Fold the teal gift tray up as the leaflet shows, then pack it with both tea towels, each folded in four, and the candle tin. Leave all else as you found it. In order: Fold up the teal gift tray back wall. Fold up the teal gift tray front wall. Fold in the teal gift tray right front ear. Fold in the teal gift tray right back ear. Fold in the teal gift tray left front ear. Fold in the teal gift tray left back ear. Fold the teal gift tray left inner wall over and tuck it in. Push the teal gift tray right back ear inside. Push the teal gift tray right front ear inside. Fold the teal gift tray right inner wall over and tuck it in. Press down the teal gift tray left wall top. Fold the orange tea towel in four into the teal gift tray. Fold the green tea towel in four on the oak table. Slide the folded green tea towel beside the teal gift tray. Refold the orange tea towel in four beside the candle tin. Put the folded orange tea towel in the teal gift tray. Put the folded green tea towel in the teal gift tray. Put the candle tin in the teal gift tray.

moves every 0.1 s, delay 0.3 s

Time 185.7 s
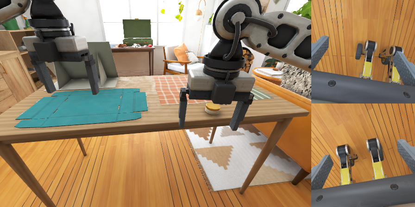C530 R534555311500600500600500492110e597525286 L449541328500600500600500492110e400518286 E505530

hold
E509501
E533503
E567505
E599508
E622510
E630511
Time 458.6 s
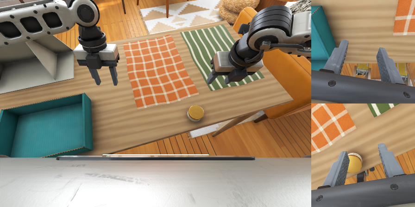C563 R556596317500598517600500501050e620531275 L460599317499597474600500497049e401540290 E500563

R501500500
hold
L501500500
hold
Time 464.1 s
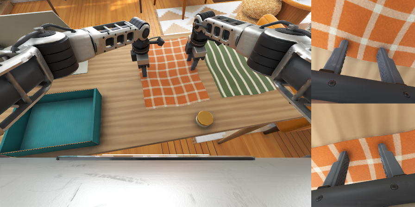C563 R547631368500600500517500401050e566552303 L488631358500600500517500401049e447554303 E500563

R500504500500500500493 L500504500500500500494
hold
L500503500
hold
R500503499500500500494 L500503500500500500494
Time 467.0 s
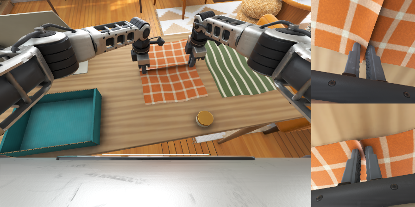C563 R547631368500600500517500402010e566552303 L488631358500600501517501401011e447554303 E500563

hold
L500504499
L500503499500500500503
R501504500499500500495 L500504499500500500495
hold
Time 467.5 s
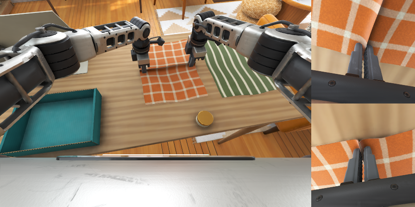C563 R546631368500600500517500402005e566552303 L488631358500600500517500401005e448553303 E500563

hold
hold
hold
hold
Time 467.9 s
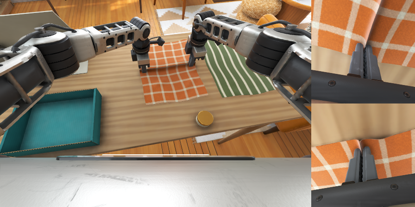C563 R547631368500600500517500402002e565552304 L488631358500600501517501401002e448554303 E500563

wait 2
R500498499 L499498499
R500491499 L499491499
R499481500 L499481500
R498474499 L499475499
R499472499 L499473499
R499473500 L499473500
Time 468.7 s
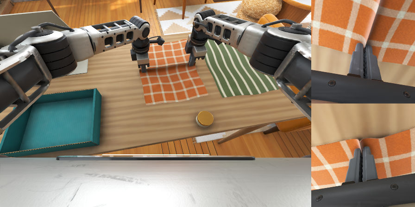C563 R546629368500600500517499402002e568551303 L488629358500600500517500401002e446553303 E500563

R499473499 L499473499
R498473499 L498473499
R498473499 L497473500
R497474499 L496473500e492485503
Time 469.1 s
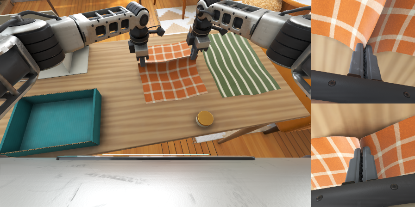C563 R546618368500600500517500402002e574546304 L488618358500600501517501401002e441548305 E500563

R495474500 L495474499e490484502
R493475499 L492476499
R489476498 L489477498
R486478498500500500500 L486477498
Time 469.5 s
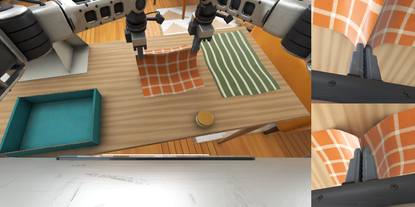C563 R545606367500600500517500402002e578540304 L487606357500600500517501401002e437542306 E500563

R484478498 L484478497
R484478498 L484479497499499500500
R483478498 L484479497
R483479497 L483479497
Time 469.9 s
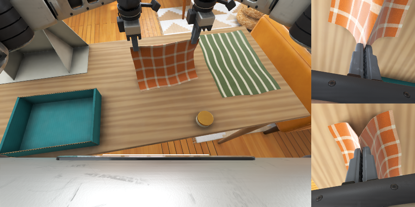C563 R540595367500600500517500402002e577535305 L482596357500600501517501401002e431537306 E500563

R484478497500499500500 L483478496
R484479497 L484479496
R487483498 L486483497
R491488500 L490488499
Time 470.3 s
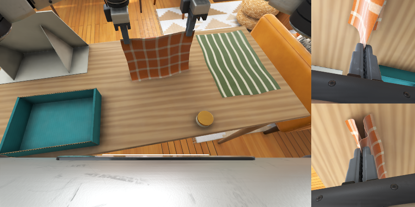C563 R533586366500600500517500402002e574531306 L475586355500600500518500402002e424533304 E500563

R495494500 L495494500
R499498500 L499498500
hold
hold
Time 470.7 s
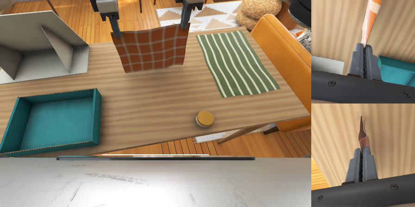C563 R527578365500600500518500402002e571527307 L469579354500600500518500402002e419530303 E500563

hold
hold
hold
hold
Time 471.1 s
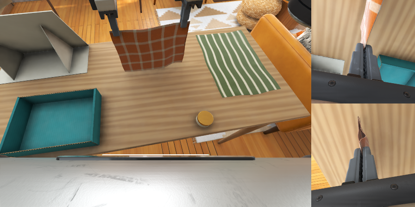C563 R527578365500600500518500402002e570527307 L469578354500600500518500402002e419530303 E500563

hold
hold
hold
hold
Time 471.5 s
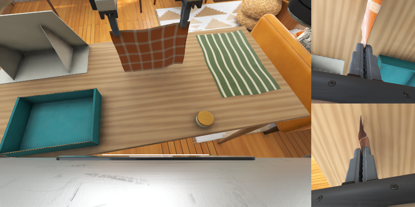C563 R527578365500600500518500402002e570527307 L469578354500600500518500402002e419530303 E500563

hold
R500501499 L500501500
R500504498501500501500 L500504498501499500500
R501508495502500501500 L501508495
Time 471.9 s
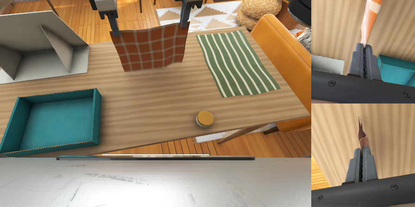C563 R527578365500600500518500402002e570527307 L469578354500600500518500402002e419530303 E500563

R502513492503500501500 L501512492502500500500
R502516490503500500500 L502516489504500500500e489503495
R502516487503500500500 L503517487504500501500e490503495
R502515486504500501500 L503515487504500501500e492508495
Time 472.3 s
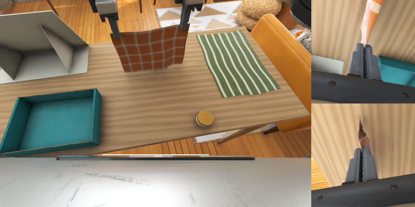C563 R527580364499600501518501402002e573528307 L469580353500600501519501402002e418530302 E500563

R503514485504500501500 L503514486504500501500e492508495
R503515484504500501500 L503513485504500500500
R503513484504500501500 L503513484503500500500
R503513484504500501500 L503513484503500501500
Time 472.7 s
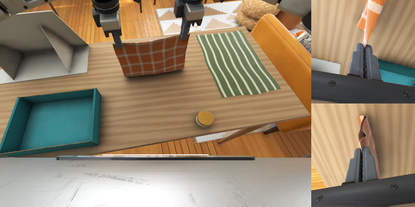C563 R528586359499600507518507402002e581532305 L470587348499600506519507402002e414533300 E500563

R503514484504500501500 L503513484504500501500
R503514485504500501500 L503513484504500501500
R503513485503500501500 L503513484504500501500
R503513484503500501500 L503513484504500501500
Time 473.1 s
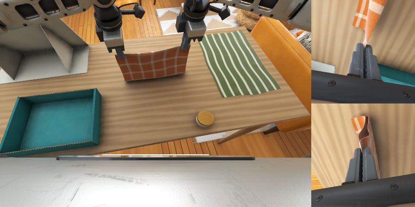C563 R529592352497599513518513403002e589535301 L471592341498599512519512402002e411536298 E500563

R503513484504500501500 L503513484504500500500
R503513484504500500500 L503514484504500500500
R503513484504500500500 L503513484504500501500
R503513484504500501500 L503513484504500501500
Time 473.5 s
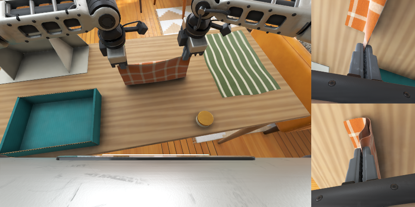C563 R531598345496598518518519403002e595538298 L473598334496598518518519403002e408539296 E500563

R503513485504500501500 L503513485504500501500
R503514485504500501500 L502514485504500501500
R503515485504500501500 L503515485504500501500
R503515485504500501500 L503515485504500501500
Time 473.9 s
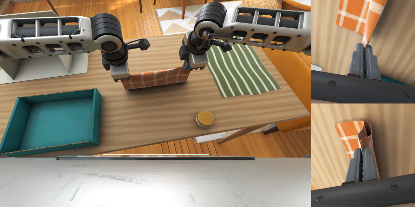C563 R532604338495597525518525405002e600541294 L474604327496597524518525405002e407543294 E500563

R503514486504500500500 L503514485504500501500
R503515486504500500500 L502515485503500501500
R502515486504500501500 L502515486504500500500
R503515486504500501500 L503515486504500500500e504508499
